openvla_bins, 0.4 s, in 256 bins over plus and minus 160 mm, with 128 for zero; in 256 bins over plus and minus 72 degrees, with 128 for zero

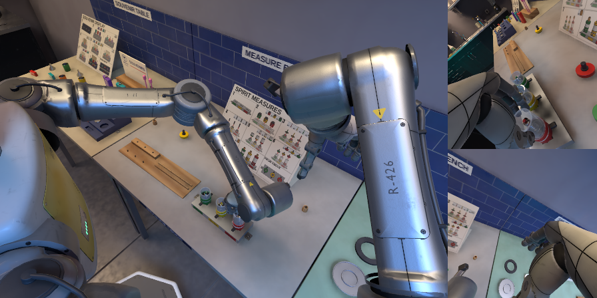R 200 20 529, -1 70 72, 87 -35 35, 104, tips 9 -10 133, 25 112 135, 7 113 135, -11 113 131. L 52 216 883, -2 70 71, 79 45 -42, 33, tips 14 -25 134, 26 -73 136, 6 -74 135, -11 -47 60. Base. Camera 892, 1 -70 -72

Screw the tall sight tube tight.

128 128 128 128 128 128 255 128 128 128 128 128 128 128 128 128 128 128 128 128 128 128 128 132 132 44 128 128 128 128 128 128 128 128 128 128 128 128 128 128 128
